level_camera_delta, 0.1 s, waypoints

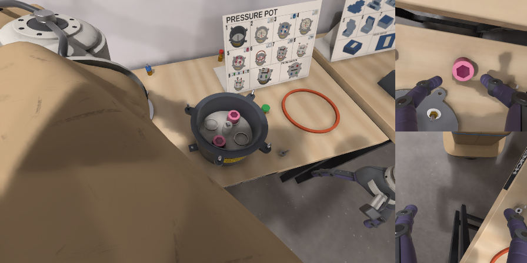R 367 459 72, 0 100 0, -57 0 82, 126, tips 0 -74 146, 0 74 147. L -526 515 460, 0 100 0, -45 0 89, 57, tips 0 37 146, 0 -36 146. Base. Head 55 60. Camera 587, 0 87 50, 100 0 0

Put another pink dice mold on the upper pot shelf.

R500500501500500500500 L500527504500499500501t500499500 B500500499 E499500
